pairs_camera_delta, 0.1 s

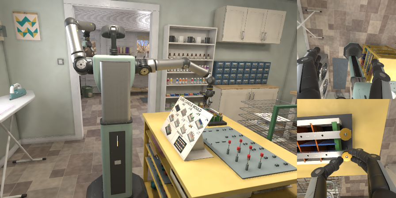R 564 54 1693, -4 97 26, -24 -26 94, 17, tips 0 -17 144, 23 12 144, 0 18 146, -23 78 145. L -592 -415 1722, -3 96 26, 97 -4 24, 126, tips 0 76 145, 23 -74 147, 0 -74 147, -23 -74 147. Base. Camera 1432, 3 -96 -26

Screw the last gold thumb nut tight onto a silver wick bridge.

R: position x=+2 y=+1 z=-3 rotation rx=-1.1 ry=+28.5 rz=+7.4 grip=-15 thumb thumb_x=+0 thumb_y=+6 thumb_z=-2 index index_x=+0 index_y=-2 index_z=-1 middle middle_x=+0 middle_y=-9 middle_z=-3 ring ring_x=+0 ring_y=+1 ring_z=+0 | L: position x=+0 y=+0 z=+0 | base forward=+0 left=+0 turn_left=+0.0
